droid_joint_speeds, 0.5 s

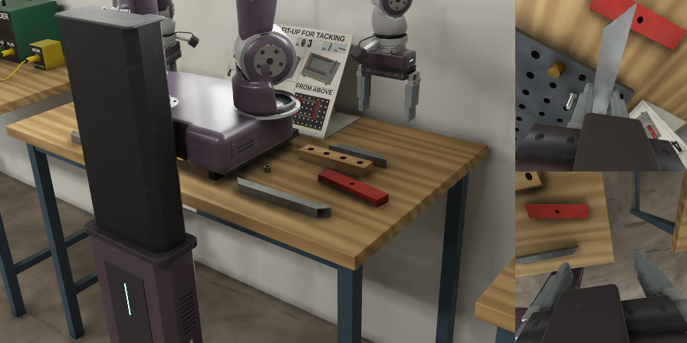R joints 41 -1 19 131 0 31 -41, 245 -348 1118, -1 0 -100, 0 -100 0, 94. L joints 39 35 28 87 0 30 70, 382 453 991, 0 1 -100, 95 32 0, 25. Torso joints 834. Base. Camera -872 -970 1603, 68 59 -44, 64 -77 -5

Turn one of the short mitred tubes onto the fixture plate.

[0.00, 0.00, 0.00, 0.00, 0.00, 0.00, 0.00, 0.00, -0.12, -0.13, 0.09, 0.17, -0.02, -0.11, 1.53, 1.00, 0.000, 0.000, 0.000, 0.000]
